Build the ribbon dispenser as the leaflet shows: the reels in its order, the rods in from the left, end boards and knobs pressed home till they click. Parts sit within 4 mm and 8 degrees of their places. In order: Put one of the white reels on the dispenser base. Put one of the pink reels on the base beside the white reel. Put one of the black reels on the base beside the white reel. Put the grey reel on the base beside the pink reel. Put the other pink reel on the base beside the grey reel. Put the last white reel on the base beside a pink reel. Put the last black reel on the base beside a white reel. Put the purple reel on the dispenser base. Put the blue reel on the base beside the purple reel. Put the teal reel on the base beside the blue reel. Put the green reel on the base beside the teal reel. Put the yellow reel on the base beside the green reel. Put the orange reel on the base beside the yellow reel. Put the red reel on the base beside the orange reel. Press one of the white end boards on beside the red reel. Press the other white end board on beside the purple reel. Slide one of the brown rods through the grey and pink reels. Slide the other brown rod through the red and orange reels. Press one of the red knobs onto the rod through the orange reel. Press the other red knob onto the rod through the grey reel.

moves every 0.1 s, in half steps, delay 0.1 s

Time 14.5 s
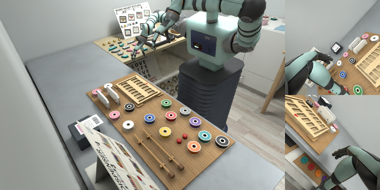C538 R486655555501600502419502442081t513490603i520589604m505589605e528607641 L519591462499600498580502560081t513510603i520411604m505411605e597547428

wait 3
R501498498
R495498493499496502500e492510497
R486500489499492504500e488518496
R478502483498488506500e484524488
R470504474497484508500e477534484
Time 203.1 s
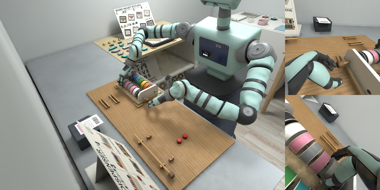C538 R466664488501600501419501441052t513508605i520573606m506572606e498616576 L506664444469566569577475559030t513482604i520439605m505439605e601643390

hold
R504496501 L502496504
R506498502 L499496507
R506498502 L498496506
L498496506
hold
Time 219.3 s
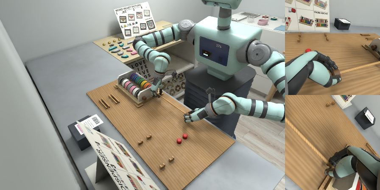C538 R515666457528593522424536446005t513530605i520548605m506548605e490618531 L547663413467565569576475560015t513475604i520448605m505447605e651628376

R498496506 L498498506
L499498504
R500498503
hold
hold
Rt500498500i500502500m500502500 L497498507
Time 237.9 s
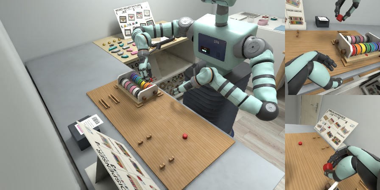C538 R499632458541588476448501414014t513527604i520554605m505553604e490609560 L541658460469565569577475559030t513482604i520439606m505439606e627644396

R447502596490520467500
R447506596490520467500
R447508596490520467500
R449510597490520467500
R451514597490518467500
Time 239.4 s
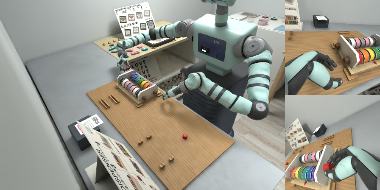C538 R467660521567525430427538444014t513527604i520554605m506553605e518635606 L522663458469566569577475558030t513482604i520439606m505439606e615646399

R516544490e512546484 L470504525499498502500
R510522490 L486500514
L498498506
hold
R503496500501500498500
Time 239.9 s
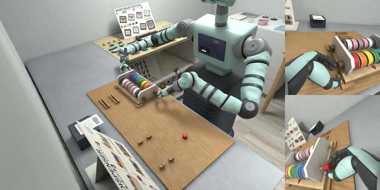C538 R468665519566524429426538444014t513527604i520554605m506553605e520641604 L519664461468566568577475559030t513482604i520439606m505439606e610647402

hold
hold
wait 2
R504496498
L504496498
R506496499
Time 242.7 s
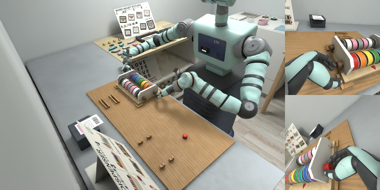C538 R471665515561516423424539448014t514527604i520554605m506553605e524644605 L518664462468566568577476559029t513482604i520440605m505439606e610648403

hold
hold
L504498498
R502496501 L505498497i501499500
R500496503 L505498497
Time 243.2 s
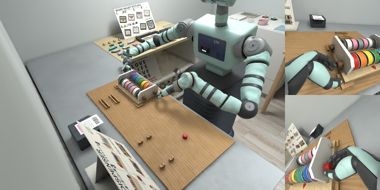C538 R471665515561516423424539448014t514527604i520554605m506553605e524644605 L519664461468566568577475559030t513482604i520440606m505439606e610648403

R500496503 L505496497
hold
Li499500500
L501498498
hold
hold
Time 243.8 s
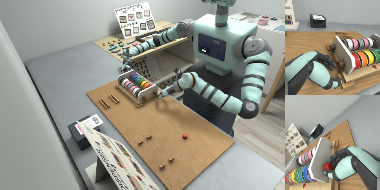C538 R471664515561516423424539448014t514527604i520555605m506553605e524644605 L519664461468566568577476559030t513482604i520439606m505439606e611647402

hold
Rt501507498i499495499m500497499
Rt499500500i500499500m500499500
R503496500t500499500i500501500m500501500 L503496500
Rt500499500i500502500m500502500
Rt500498500i500502500m500503500
Rt500498500i500503500m500503500
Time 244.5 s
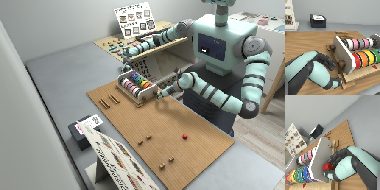C538 R471664515561516423424539448019t513525604i521557605m506555606e524644605 L519664461468566568577476559030t513482604i520439606m505439606e611647402

Rt500491500i500508500m500509500
Ri499507500
Ri499504500m500509500
Rt499497500m499507500 L503498500
Rm499507500
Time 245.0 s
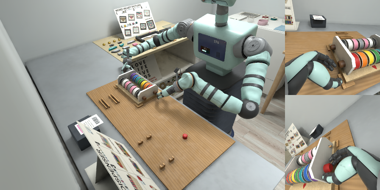C538 R471664516561516423424539448034t513516604i520564605m506562605e524644605 L519664461468566568577476559030t513482604i520439606m505439606e611647402

R500498500t499498500i500501500m499507500 L504498498
R496496505t500498500 L510494490
R493492512m500501501 L517490478
R486482527m500497501 L531484461
R477470535 L543478445
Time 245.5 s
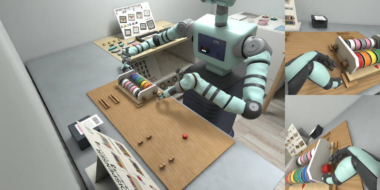C538 R468662520561516423424539448039t513514604i520565605m505567606e523643606 L524662454468566568577476559030t513482604i520439606m505439606e616645399

R473448534501496506500e485486496 L553478433
R477432523502490514500e479482491 L558478426
R501432480505486522500e473478489 L559478422501500498500
R527438437506482528500 L561478420
R544448412506478531500 L561478420
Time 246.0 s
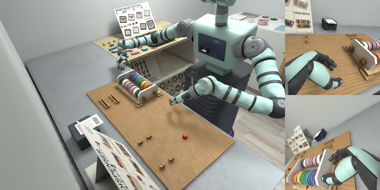C538 R468647515566530432425527440038t513514604i520565605m505565606e518638604 L539657433468566568577475559030t513482604i520439606m505439606e637634389

R552458406505478532500 L561478420
R555466405507480533500 L562478422
R555472405508480532500 L561480423
R555476405506478531500 L559480422
R555478405505478532500 L559482422
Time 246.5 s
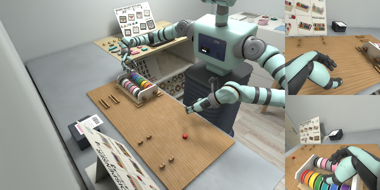C538 R482641489566555448434510426038t513514604i520565605m505565606e508635593 L555652411468566568577475559030t513482604i520439606m505439606e659617388

R556480407505480532500 L558482424
R556482407505480532500e464498420 L558480424e546468516
R557484405507478533500e467500410 L556480427
R557486405507478533500 L553484433
R557490405506480531500 L543486445
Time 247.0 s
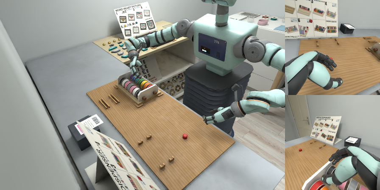C538 R496638466556574464447498415038t513514604i520565605m505565606e498633572 L569648393468566568577475559030t513482604i520439606m505439606e672606393

R557492405506480531500 L532488459
R557492405505480532500 L519492479
R559494406505478532500
R560496408507478533500e507486385
R562498406507480533500
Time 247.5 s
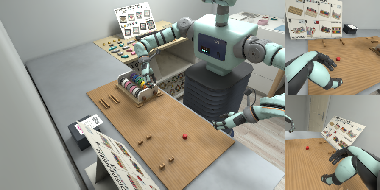C538 R512638438535592480469491405038t513514604i520565605m505565606e495629542 L573647387469566569577475559030t513482604i520439606m505439606e674605394

R563500407505480532500
R562504409505478532500
R562508409505478532500
R561512408505480532500
R559518409504480534500
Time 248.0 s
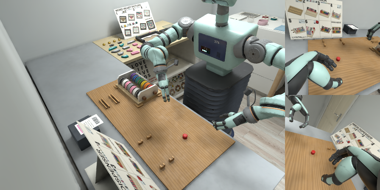C538 R527641413509599491492492401038t513514604i520565605m505565606e505621513 L573647387469566569577475559030t513482604i520439606m505439606e674605394

R560522412504478534500
R560530415505478532500e578470411
R556538419505480532500
R549548432505480532500
R541556445504480531500e592484442
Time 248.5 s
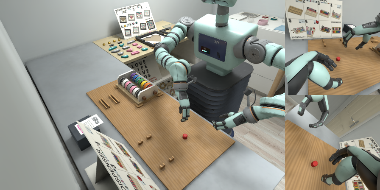C538 R540653391481598497513499401038t513514604i520565605m505565606e527614490 L573647387469566569577475559030t513482604i520439606m505439606e674605394

R526554464501486521500e568486462
R512544484500492513500e545496479
R504526498e523504490
R502506501e511502496
Re507500498
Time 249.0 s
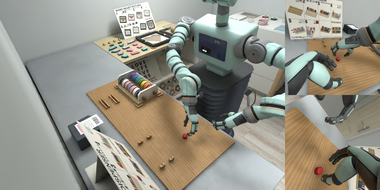C538 R542661387473596496519501402038t513514604i520565605m505565606e536613485 L573647387469566569577475559030t513482604i520439606m505439606e674605394

hold
hold
hold
R499498507 L501496506
R500498510
L501498506
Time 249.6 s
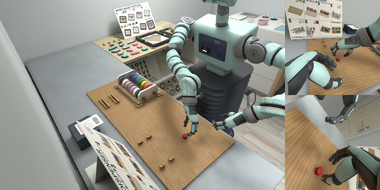C538 R542661387473596496519501402038t513514604i520565605m505565606e536613485 L573647387469566569577475559030t513482604i520439606m505439606e674605394

hold
hold
hold
R499516502t500501500i500499500m500499500
R494534501e518508494 L500496503
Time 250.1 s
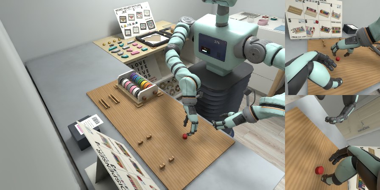C538 R542664387474596496519501402038t513514604i520564605m505565606e536614485 L573647387469566569577475559030t513482604i520439606m505439606e674605394

R493536502t500505499i500497499m500497499e518504494
R495526503t500502500i500498500e517502495
R499518504i500499500m500499500e514502496
R501512506t500506499i500497500m500497499
Rt500500501i500499500m500499500
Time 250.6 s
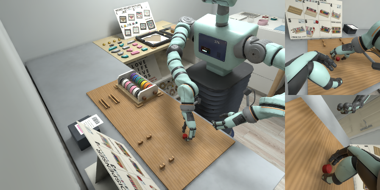C538 R541671387473596496519501402030t513519604i520561605m505562605e539614484 L573647387469566569577475559030t513482604i520439606m505439606e674605394

Rt500506499i500497499m500497499
Rt500500501i500499501m501499501
Rt500504500i500493501m501494501
Rt500503501i500491501m500490501
Rt500505500i500494500m500495500
Rt500505500i500495500m500494500
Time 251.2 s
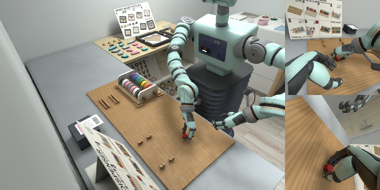C538 R541671387473596496519501402018t513523605i520553606m505554606e539614484 L573647387469566569577475559030t513482604i520439606m505439606e674605394

Rt500503499i500497499m500498499
Rt500508498i499493498m500495498
Rt501514495i499491497m499493496
Rt501517494m499492496
Rt502517494i499492497
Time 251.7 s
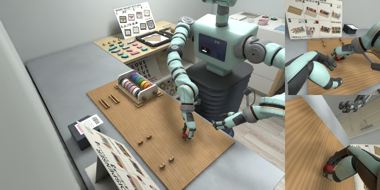C538 R541671387473596496519501402014t513525604i520550605m505552605e539615484 L573647387469566569577475559030t513482604i520439606m505439606e674605394

Rt501516495m500491497
hold
hold
R494460511e481468505
R487426523498502499500e449450516
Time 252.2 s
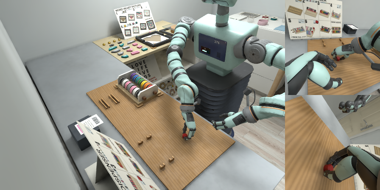C538 R540666388473596496519501402014t513525604i521550605m505552605e536612485 L573647387468565569577475559030t513482604i520439606m505439606e674605394

R472416544497504495500
R459418565496506489500
R446428577494508482500
R440440582491510475500
R437452586490514471500
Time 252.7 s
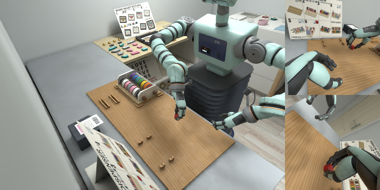C538 R529649403485598491512493401014t513525604i521550605m505552605e511601502 L573647387468566569577475559030t513482604i520439606m505439606e674605394

R435458589489516468500e422494602
R432464592488516467500e433500607
R433470595488518467500
R434474593488518467500
R434480593486516466500 L498498506
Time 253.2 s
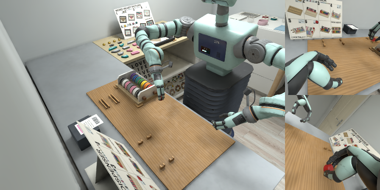C538 R510639429513596477490478403014t513525604i521550605m505552605e493601532 L573647387468566569577475559030t513482604i520439606m505439606e674605394

R431484593486516466500 L484502518
R431488593488516467500 L464506533
R431492593488518467500 L446510549
R434496593486518466500 L433514559
R435498594486516466500 L429514561
